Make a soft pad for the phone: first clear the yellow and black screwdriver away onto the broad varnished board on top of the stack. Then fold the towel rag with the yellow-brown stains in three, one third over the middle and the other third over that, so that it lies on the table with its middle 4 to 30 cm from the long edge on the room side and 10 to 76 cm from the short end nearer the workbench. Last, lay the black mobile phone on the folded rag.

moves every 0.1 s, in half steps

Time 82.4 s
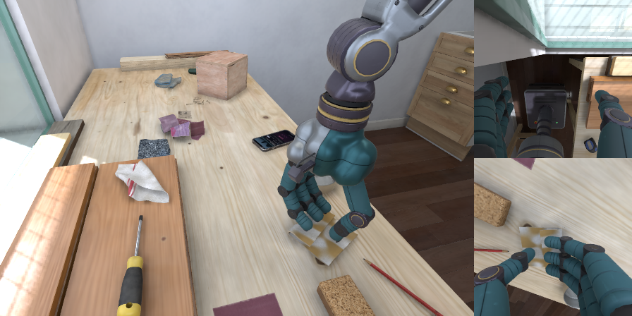C535 R546607353500600501433499574022t500441732i537494720m500491718r463494720e607428341 L434560174501600500476500597202t500620732i537383734m500383734r463383734e512397148

R513446486500474500500
R518458479500448500500
R518472481500422500500
R517480484498408500500e512488489
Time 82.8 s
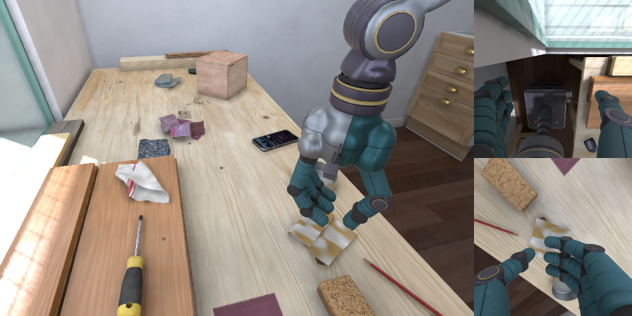C535 R549600350499600502409499541022t500441732i537494720m500491718r463494720e609420335 L434560173501600500476500597202t500620732i537383734m500383734r463383734e512397148

R515486484498402499500
R516488482500400498500
R516490480500400498500
R518490481500402500500
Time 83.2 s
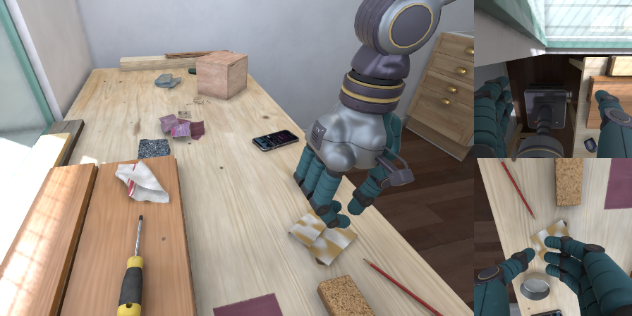C535 R552598347500600501404500471022t500441732i537494720m500491718r463494720e612418333 L434560174501600500476501597202t500620732i537383734m500383734r463383734e512397148

R518492481500402498500e509496496
R518496481500402500500e503496497
R516498482500402500500
R518500481500402500500
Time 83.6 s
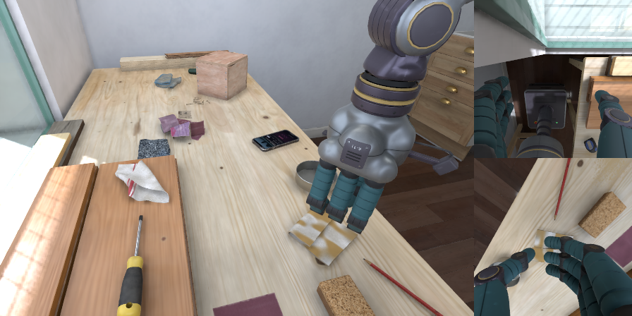C535 R555598343499600500446500416022t500441732i537494720m500491718r463494720e614416332 L434560174501600500476500597202t500620732i537383734m500383734r463383734e512397148

R518502481501402498500
R518504481502402500500
R516506482502402500500e494502501
R518506481500404500500e490500502
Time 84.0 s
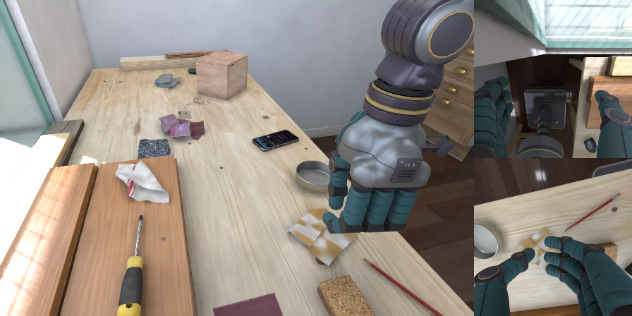C535 R558599340499600501505501400022t500441732i537494720m500491718r463494720e615416331 L434560173501600500476500597202t500620732i537383734m500383734r463383734e512397148

R514506482502408500500e487500505
R515506484501418498500e489500507
R511504487500436498500
R510500489500456498500
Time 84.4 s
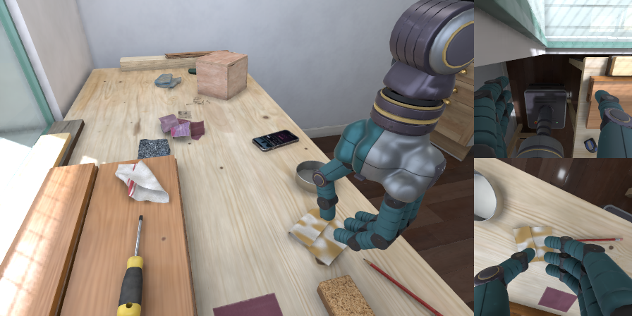C535 R560601337499600500563501422022t500441732i537494720m500491718r463494720e613415331 L434560174501600500476500597202t500620732i537383734m500383734r463383734e512397148

R505498495500478500500
hold
hold
hold
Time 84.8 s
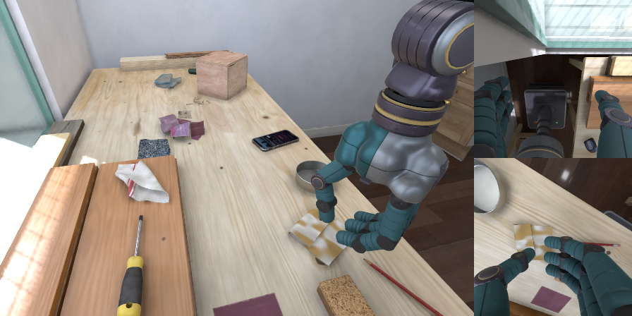C535 R561601336499600500567501426022t500441732i537494720m500491718r463494720e613415331 L434560173501600500476500597202t500620732i537383734m500383734r463383734e512397148

Rt500505499i500513507m500513507r500513507
hold
Rt500504500i500513507m500511507r500513507
Ri500514506m500506504r500514506
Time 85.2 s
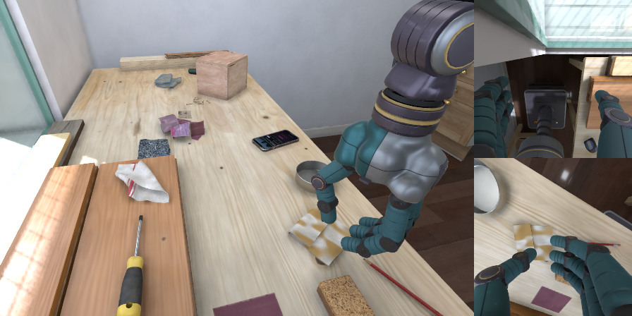C535 R561601336499600500567501426031t500445732i537508728m500504725r463508728e613415332 L434560174501600500476500597202t500620732i537383734m500383734r463383734e512397148

Ri500513505m500505504r500513505
Ri500512504m500505504r500512504
Ri500511502r500511502
Ri500510502m500504504r500510502
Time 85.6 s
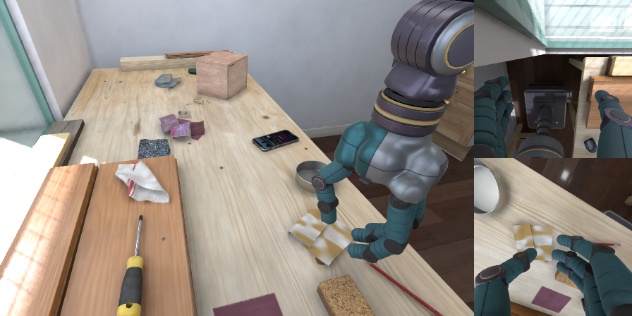C535 R561601336499600500567501426036t500445732i537523733m500509730r463523733e613415331 L434560174501600500476500597202t500620732i537383734m500383734r463383734e512397148

Ri500510501m500504503r500510501
Ri500510501m500504503r500510501
Ri500509501m500503503r500508501
hold
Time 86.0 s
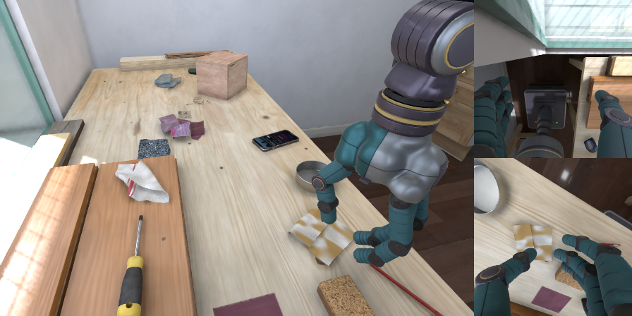C535 R561601336499600500567501426041t500445732i537534734m500514734r463534734e613415331 L434560174501600500476500597202t500620732i537383734m500383734r463383734e512397148

Rm500501501
R502508500500502500500i500501500
R501526498500504502500
R501540498
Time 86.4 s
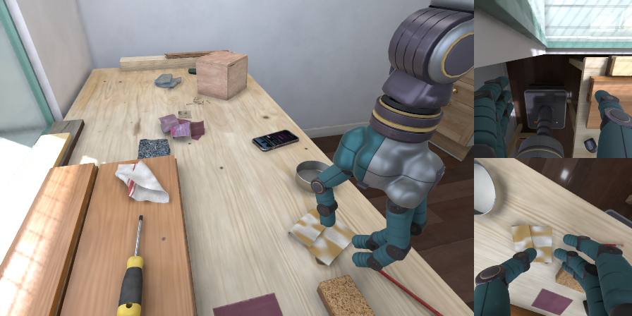C535 R561605336499600500566501425042t500445732i537536735m500515735r463535735e614418333 L434560173501600500476500597202t500620732i537383734m500383734r463383734e512397148

R503542497
R502530500502500500500
R502518500
R501508498
